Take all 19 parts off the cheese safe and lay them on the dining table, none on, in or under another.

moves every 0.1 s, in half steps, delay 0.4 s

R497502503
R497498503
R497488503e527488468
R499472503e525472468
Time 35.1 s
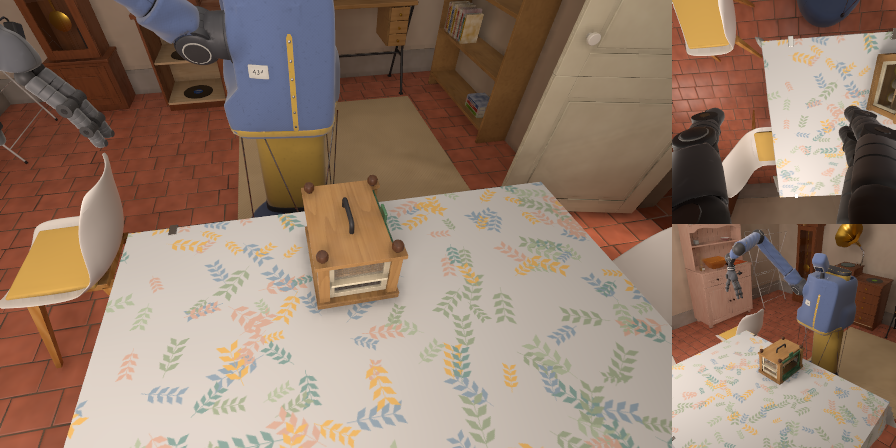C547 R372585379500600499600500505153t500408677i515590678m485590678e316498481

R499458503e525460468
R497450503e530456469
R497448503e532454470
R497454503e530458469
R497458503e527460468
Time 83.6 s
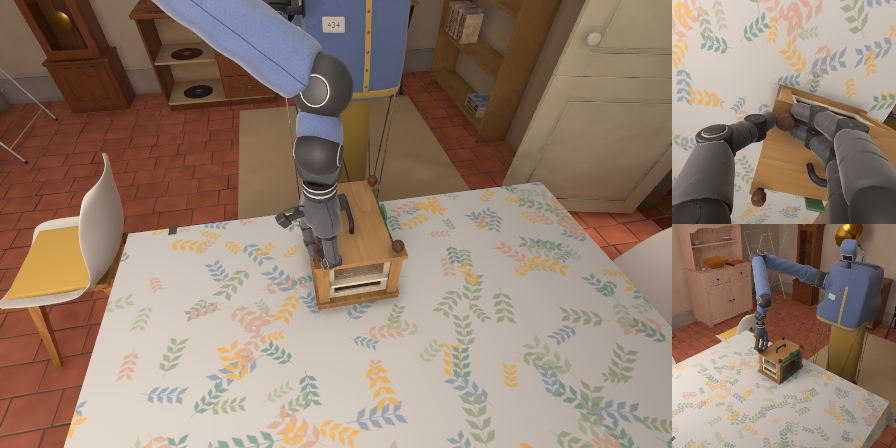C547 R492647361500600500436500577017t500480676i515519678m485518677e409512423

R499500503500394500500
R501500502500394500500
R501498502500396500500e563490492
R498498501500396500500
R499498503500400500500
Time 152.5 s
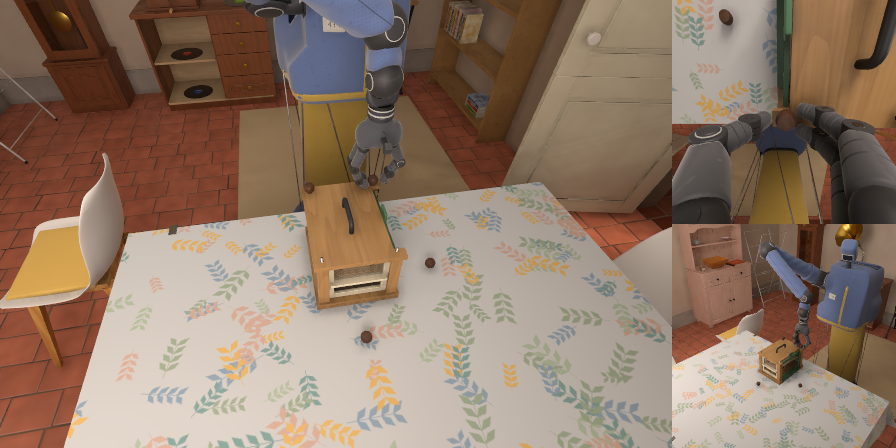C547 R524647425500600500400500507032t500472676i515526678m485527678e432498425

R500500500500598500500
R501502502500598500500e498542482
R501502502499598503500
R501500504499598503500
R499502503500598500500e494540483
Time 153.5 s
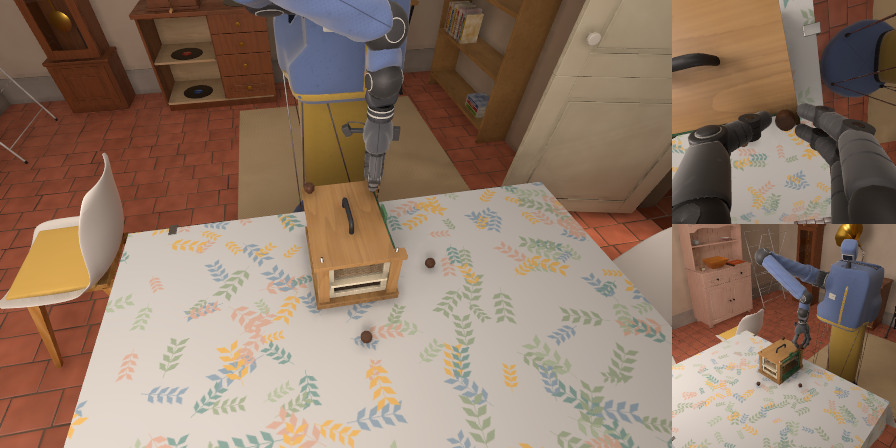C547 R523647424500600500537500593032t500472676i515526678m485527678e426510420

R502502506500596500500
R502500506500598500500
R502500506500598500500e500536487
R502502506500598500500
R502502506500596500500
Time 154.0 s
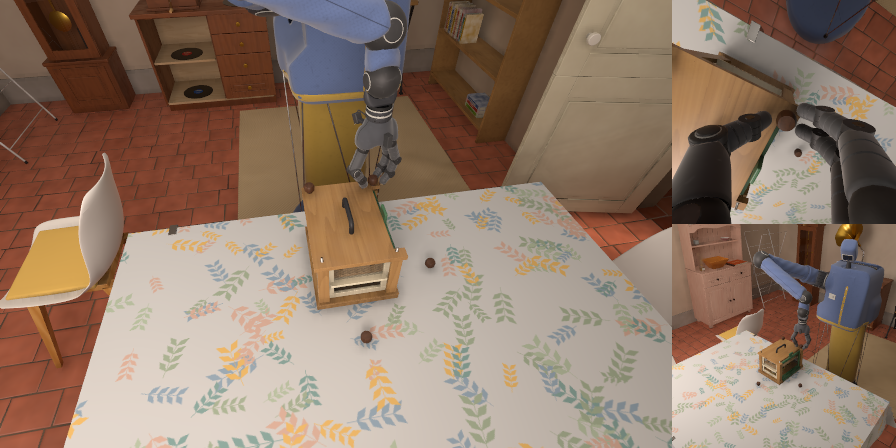C547 R523647425500600500596500529032t500472676i515526678m485527678e424515418

R501502504500586500500t500506501i500492500m500493501e503534489
R503500503500564500500t500511501i500488500m500489501
R504498505500540500500t500511500i500494500m500489500
R502500506500518500500t500502499i500494499
Rt500509496i500492497m500494497
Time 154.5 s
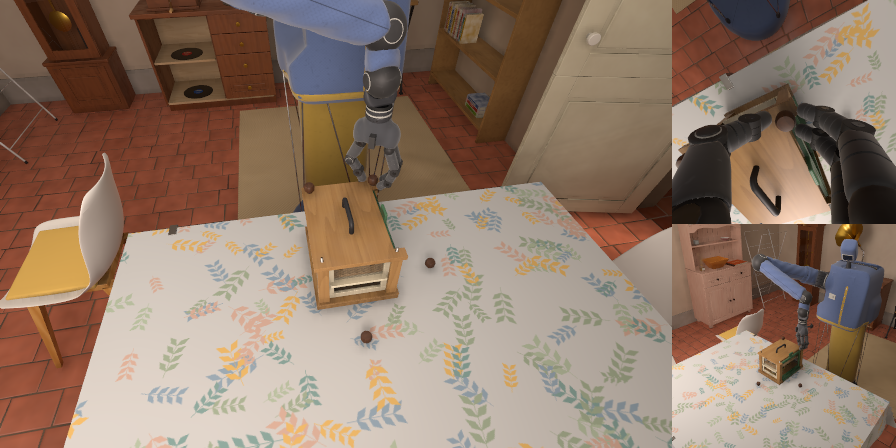C547 R523648425500600500587500452031t500472676i515526678m485526678e422520417

Rt500518492i500485494m500487494
R501500504t500517493i500487495m500488495
R501500504500482500500t500518492i500486494m500487495
R501498502500444500500t500518492i500485494
R503498501500414500500e515496499
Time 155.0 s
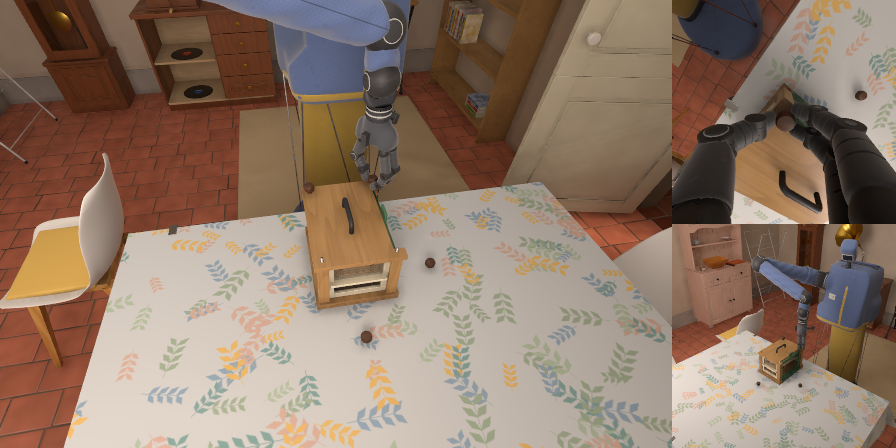C547 R523648425500600500573500431015t500480676i515517678m485517678e421521416

R503498501499404503500t500520491i500484493m500485494
R503498501498404501500t500523490i500481493m500483493
R503498501500402500500t500525488i500479491m500481492e510500499
R503498501500402500500t500527487m500480491
R503498501500402500500e513494500
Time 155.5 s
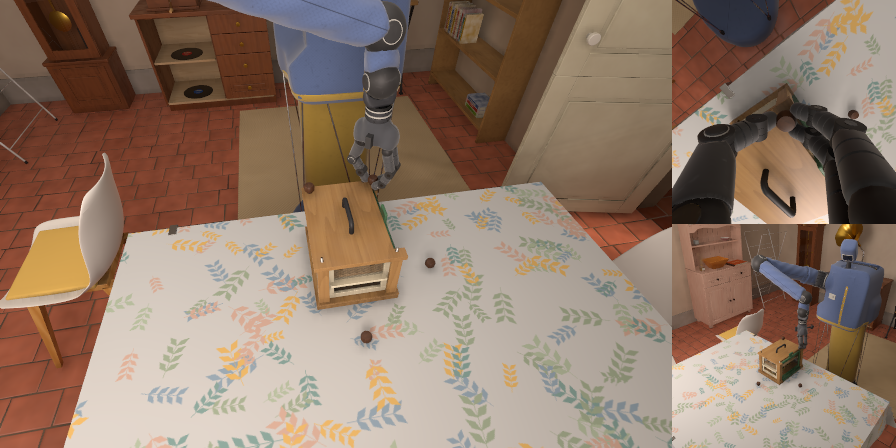C547 R522648425500600500597500477014t500481676i515517678m485517678e423518417

R503498501501402502500t500526488m500481492
R505498503501404502500
R503498503500404500500e515496499
R503498503500402500500
R503498503500402500500e515494499
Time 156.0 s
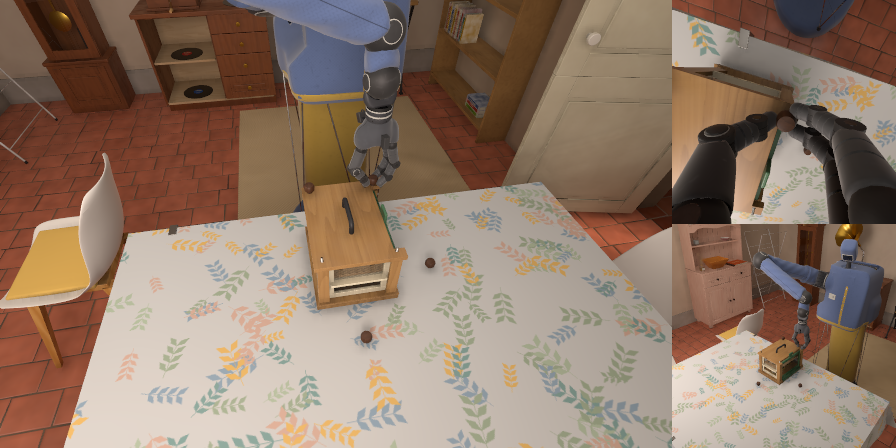C547 R523648425500600500578500562013t500481676i515517678m485516678e424513419

R504498505500400500500t500524488m500482492
R504498505500402500500e516496499
R502498506500402500500
R502498506500402500500e519496500
R502498506500402500500
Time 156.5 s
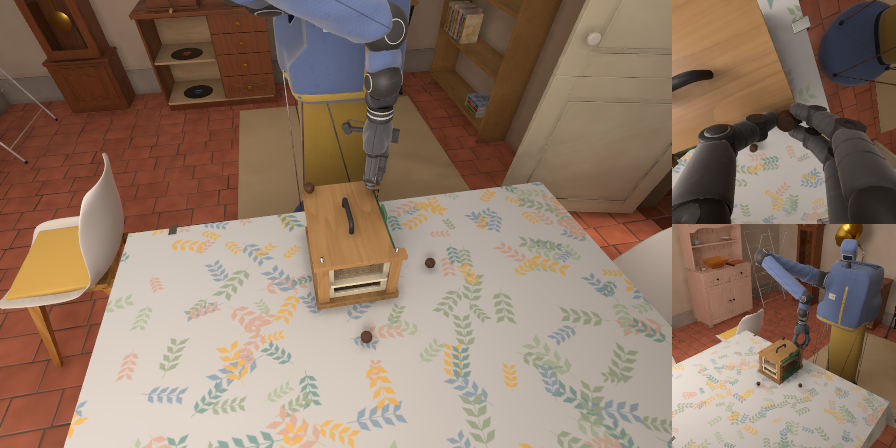C547 R523648424500600500500500600013t500481676i515517678m485516678e427508421

R502498506500404500500e519496500
R501498504500402500500
R499498504500402500500e516496499
R499498504500402500500
R499498504500402500500e517496501
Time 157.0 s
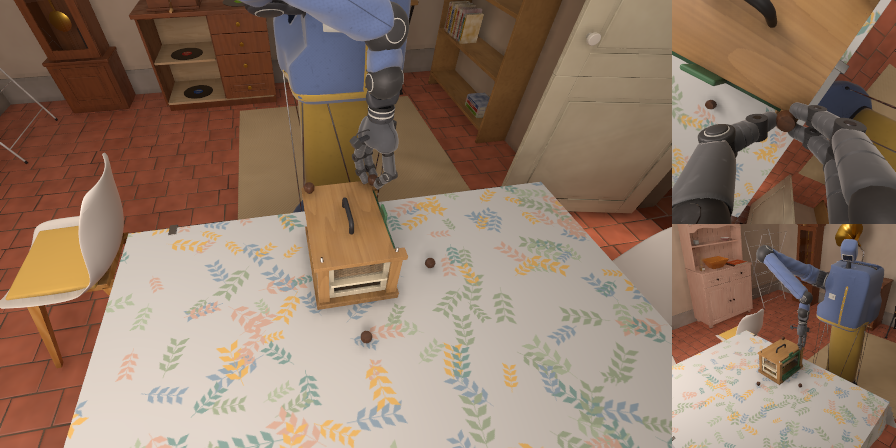C547 R524648425500600500428500569013t500481676i515517678m485516678e431502423

R499498504502404499500
R499498504502402499500e515496501
R499498503500402500500
R499498504500402500500t500526488
R499498503500402500500e517496501
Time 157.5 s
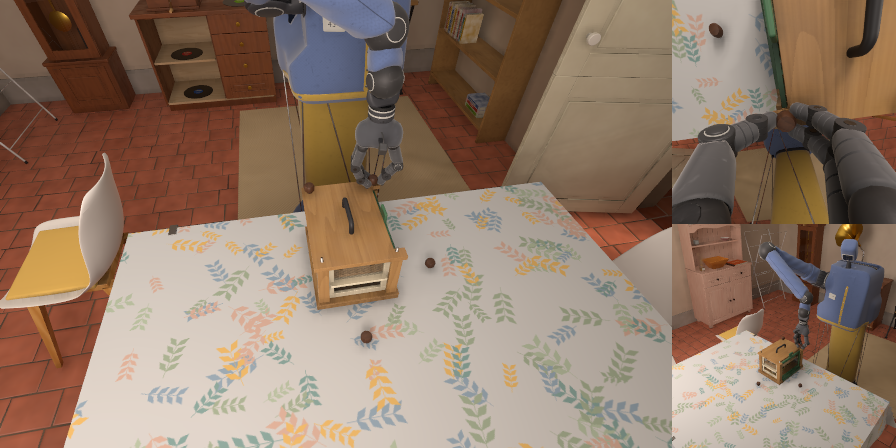C547 R524648425500600500402500478013t500481676i515517678m485516678e434496426

R499498503500402500500
R499498503500402500500e520494502
R499498503502414499500t500515494i500488495m500490496
R498498501500434500500t500501500i500499500m500499500
R499498503500460500500t500499500i500501500m500501500
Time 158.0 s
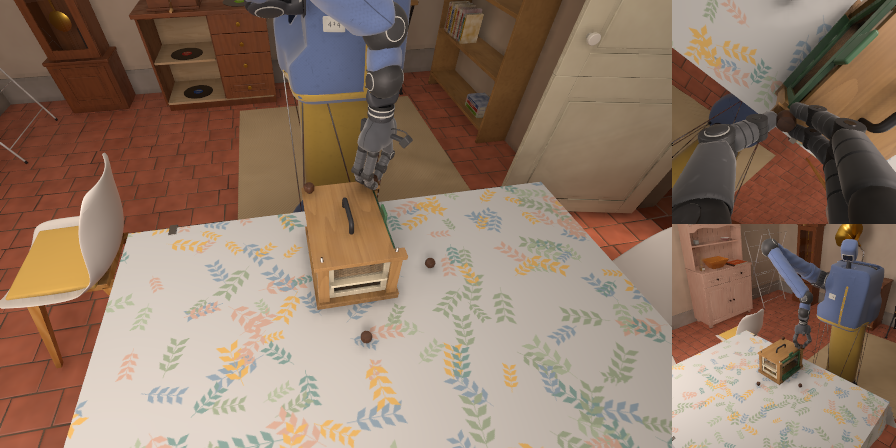C547 R523648426500600500449500414013t500481676i515516678m485516678e438490429

R501498502500482500500t500498500i500503500m500503500
Rt500497499i500503499m500504499
R501500502500500500500t500494499i500508499m500508499
Rt500493499i500507500m500508500
Rt500496500m500505501
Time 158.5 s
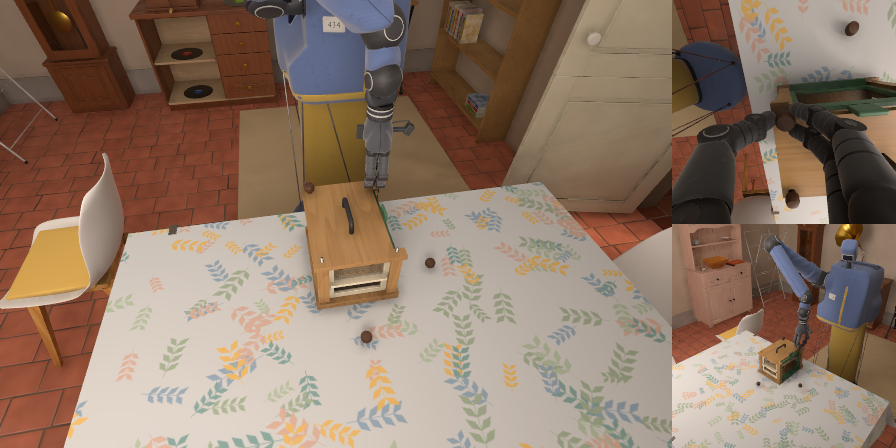C547 R523647425500600500506500400018t500478677i515519678m485518678e439487432

R501500504500524500500t500499501e507522483
R501500504500564500500
R503502503500590500500t500501500
R503504503500598500500e493544473
R503500503498600501500
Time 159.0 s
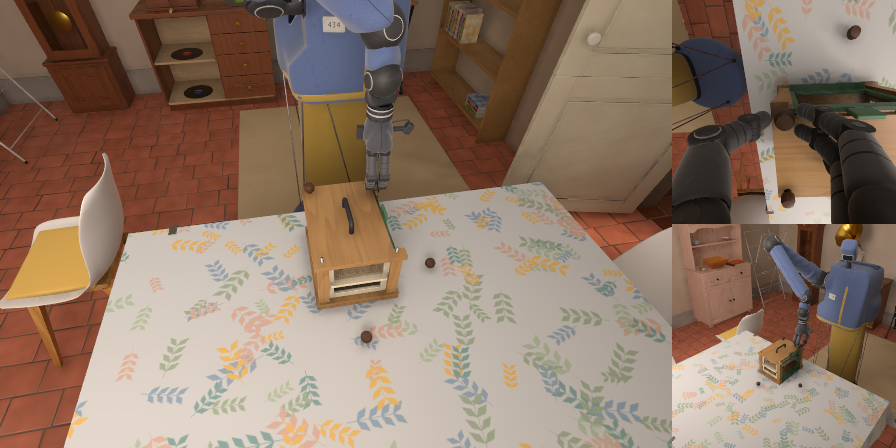C547 R523647425500600500500500400033t500471676i515526678m485526678e439487431

R503500503498602501500
R501502504500602500500e494542475
R503502501500600500500
R503500501498600501500
R503500501498602501500e494544477
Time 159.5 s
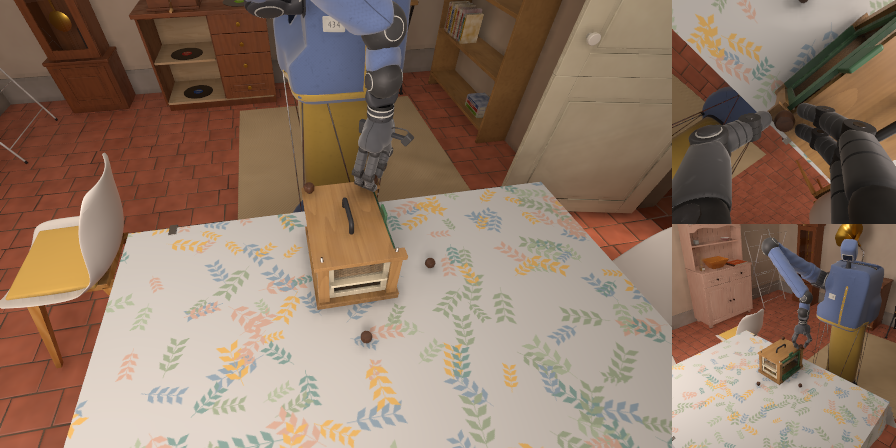C547 R524647425500600500423500436032t500472676i515526678m485526678e435493428

R500500500500602500500
R501502502500602500500e492542477
R501502502500600500500
R501500502498602501500e499540479
R501500502499600503500
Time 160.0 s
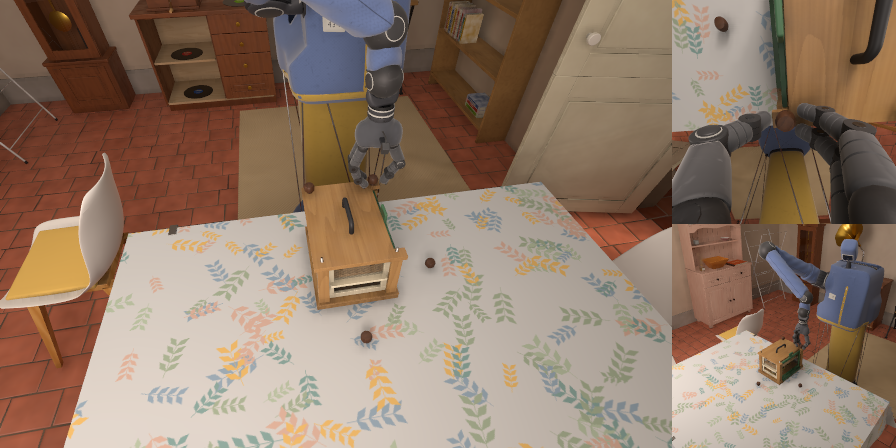C547 R524647425500600500401500515032t500472676i515526678m485526678e431499425

R501502502500598500500e498540482
R501502502500598500500
R499500503500596500500
R499502504500596500500e499538484
R501502504498596501500
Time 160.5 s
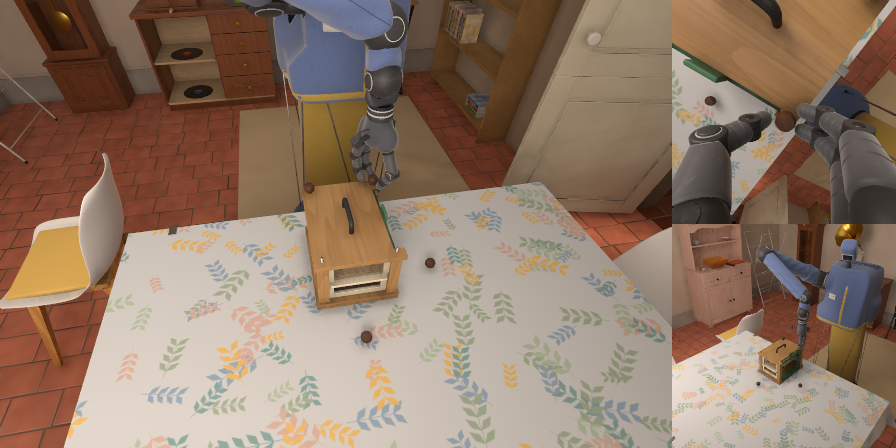C547 R523647425500600500452500588032t500472676i515526678m485526678e428505422

R501500504498596501500
R499500504500598500500e497540484
R499502504500596500500
R499500504500592500500t500505500i500496500m500495500e497534486
R501500504500574500500t500512500i500489500m500488500
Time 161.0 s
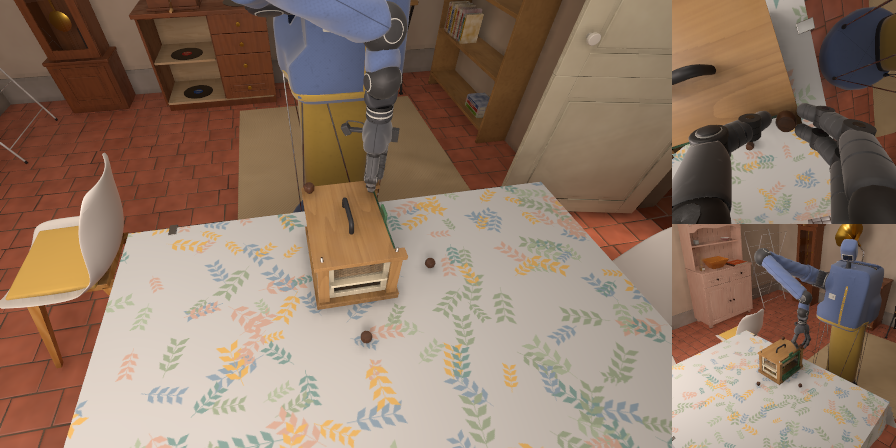C547 R523647424500600499538501592032t500472676i515526678m485526678e425511420

R504500505500546500500t500501500i500499500m500499500
R502502506501522502500t500508497i500493498m500493497
R501502504t500518492i500487495m500486494
Rt500528487i500479492m500478491
Rt500526488
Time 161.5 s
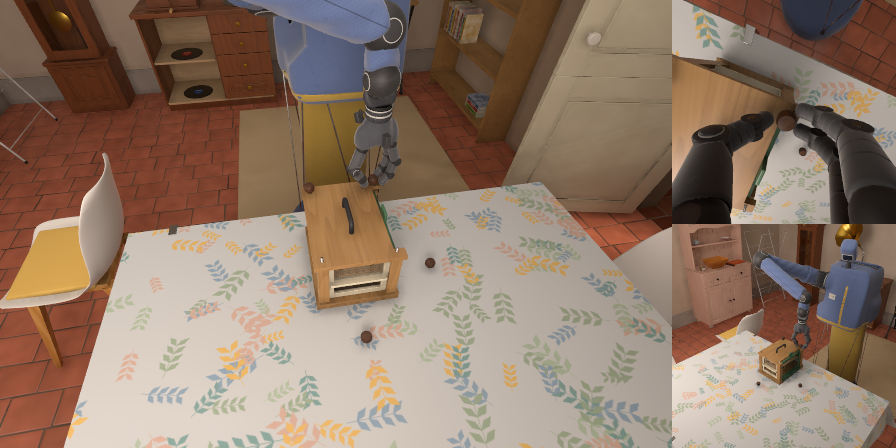C547 R523647425500600500592500539020t500478677i515521678m485520679e423515418

R503500503500492500500t500524489m500483494
R503500503500456500500t500520491i500484494m500485495e509506495
R503498503500422500500t500518493i500486495m500488496
R505500503500406500500t500516493i500487495m500489496e514500497
R505500503500402500500t500515494i500488496m500489496
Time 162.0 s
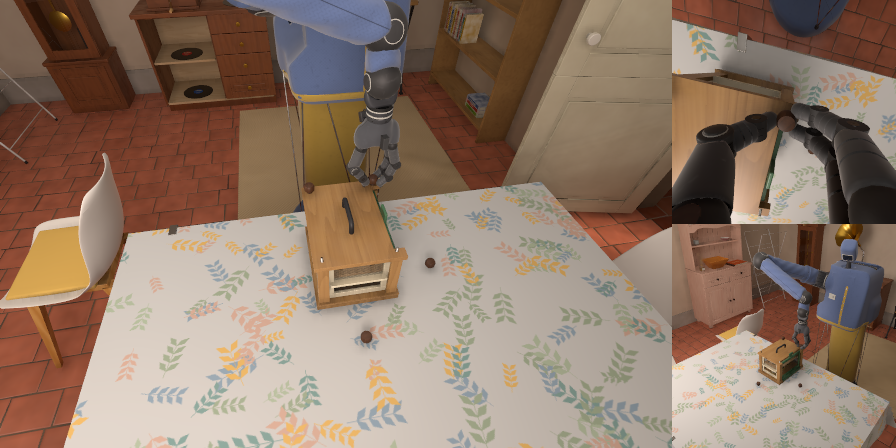C547 R522648425500600500594500535014t500481675i515518677m485517677e424515418

R503498503500402500500i500489496m500490496e515496499
R503500503500402500500t500515494m500491497
R503500503500404500500t500514494e516496499
R503500503500404500500t500514495
R504500505500402500500e519494500
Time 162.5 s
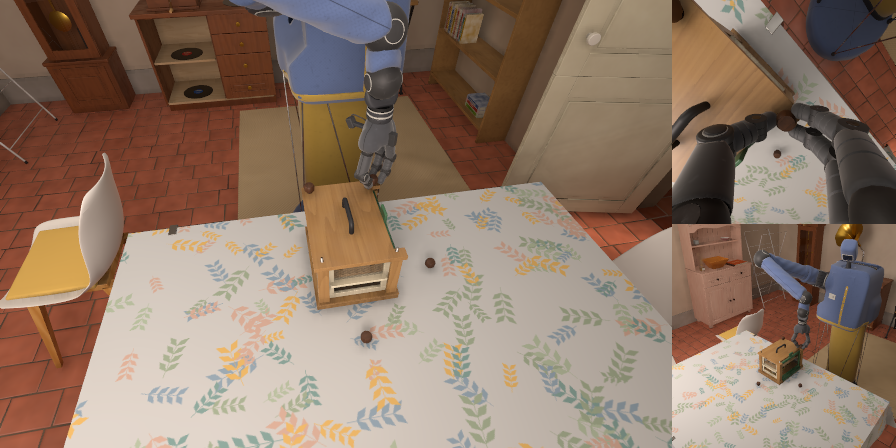C547 R523648424500600500547500588015t500480676i515518677m485517677e426510420

R504500505500402500500
R504500505500400500500e519496500
R503500503500398500500i500490497m500491497
R501500504500398500500t500513495e516496499
R502500506500398500500
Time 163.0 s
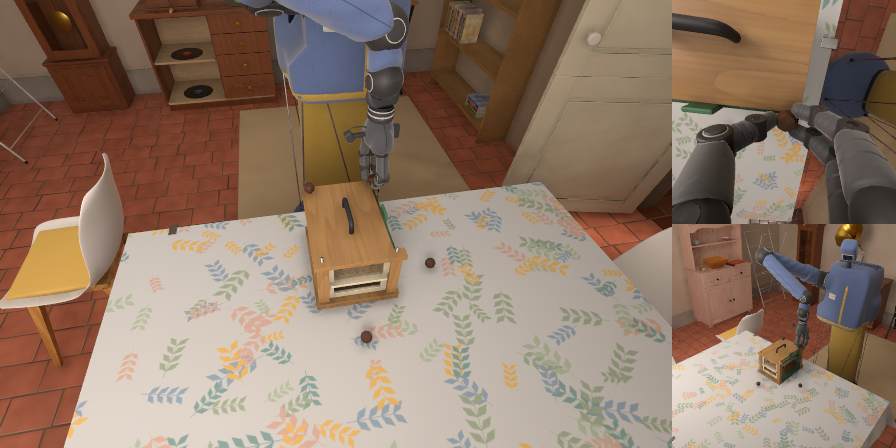C547 R524647425500600500452500588015t500480676i515519677m485517677e429505422

R501500504500398500500e519496500
R499500504502398499500
R499500504502398499500e517496501
R499500504500398500500
R499500504500400500500
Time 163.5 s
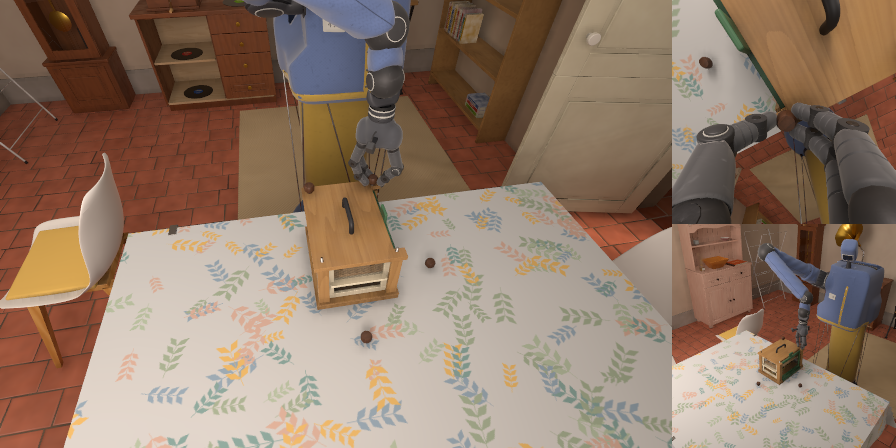C547 R524647425500600500403500523015t500480676i515519678m485517677e433499425

R499500504500400500500e516498499
R499500503500398500500
R499500503500400500500e520494502
R499500503502402499500
R499496503502416499500
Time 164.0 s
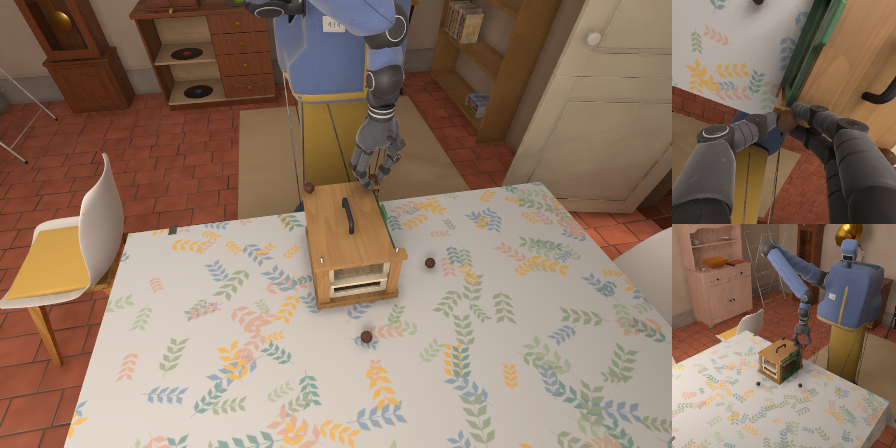C547 R524647426500600500429500429015t500480676i515518678m485517677e436493428

R499492503500440500500e514500497
R499494503500464500500
R501496504
hold
hold
